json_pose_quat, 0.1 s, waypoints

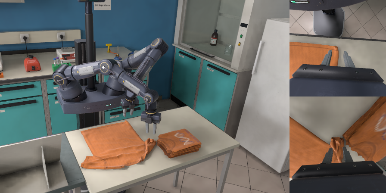R 557 189 86, 7 5 -100, 70 71 8, 33. L 298 154 74, -21 0 -98, 0 100 0, 38. Base. Camera 1613 -455 898, -79 44 -43, 46 89 6
{"right": {"position": [0.557, 0.189, 0.086], "rotation": [0.023, 0.381, 0.924, 0.036], "gripper": 0.033}, "left": {"position": [0.298, 0.154, 0.074], "rotation": [0.106, 0.002, -0.994, 0.002], "gripper": 0.038}, "base": [0.000, 0.000, 0.000]}

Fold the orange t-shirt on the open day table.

{"right": {"position": [0.557, 0.190, 0.077]}, "left": {"position": [0.300, 0.154, 0.066], "rotation": [0.105, 0.003, -0.995, 0.001]}}
